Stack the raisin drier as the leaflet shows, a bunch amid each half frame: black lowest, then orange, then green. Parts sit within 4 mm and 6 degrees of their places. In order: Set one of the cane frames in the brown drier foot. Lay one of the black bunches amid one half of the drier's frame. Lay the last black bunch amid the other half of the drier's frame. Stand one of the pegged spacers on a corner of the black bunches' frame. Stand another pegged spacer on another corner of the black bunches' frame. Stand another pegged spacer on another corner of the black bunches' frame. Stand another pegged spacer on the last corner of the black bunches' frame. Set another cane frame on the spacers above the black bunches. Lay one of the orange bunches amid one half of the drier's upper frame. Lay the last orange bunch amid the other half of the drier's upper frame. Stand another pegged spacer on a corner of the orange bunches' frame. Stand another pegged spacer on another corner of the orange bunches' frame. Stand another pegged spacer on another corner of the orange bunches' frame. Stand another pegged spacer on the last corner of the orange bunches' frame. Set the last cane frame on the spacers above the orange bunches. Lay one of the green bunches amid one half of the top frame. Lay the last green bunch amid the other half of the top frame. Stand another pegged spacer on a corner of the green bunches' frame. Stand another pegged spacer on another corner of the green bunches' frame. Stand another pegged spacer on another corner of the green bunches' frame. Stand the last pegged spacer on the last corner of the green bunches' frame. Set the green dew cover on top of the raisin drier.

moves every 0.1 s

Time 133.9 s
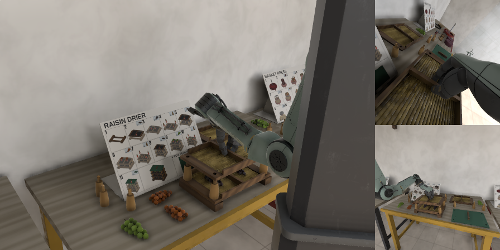C524 R539657543504600507578493562007t520541649i530567650m508567650r486552568e568610445

R500506500
R500506501
R500505501
R500504500
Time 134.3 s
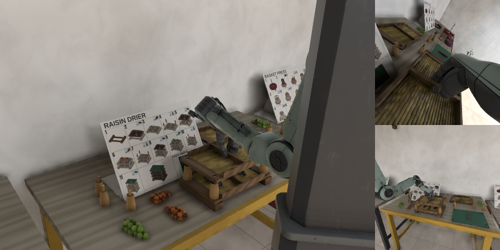C524 R539660543504600507578493562007t520541649i530567650m508567650r486552568e568610445

R500505499
R500505500
R500505501
R500505501
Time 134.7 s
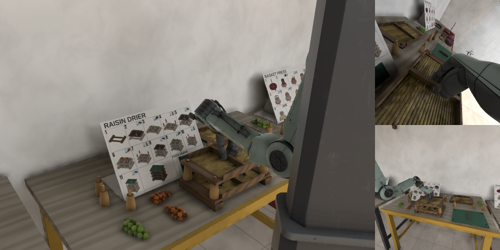C524 R539662543504600507578493562007t520541649i530567650m508567650r486552568e568610445

R500505500
R500504500
hold
hold
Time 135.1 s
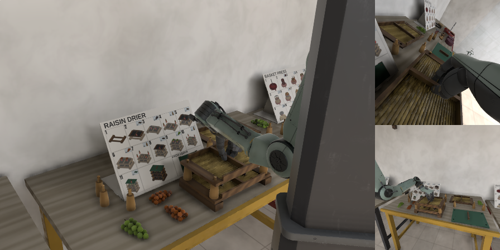C524 R539663543503600507578493562007t519541649i530567650m508567650r486552568e568610445

R500503500t502512496i499494498m499493496
Rt501504499i500498499m500498499
Rt500499500i500501500m500501500
R500502499
Rt500499500i500501500m500501500
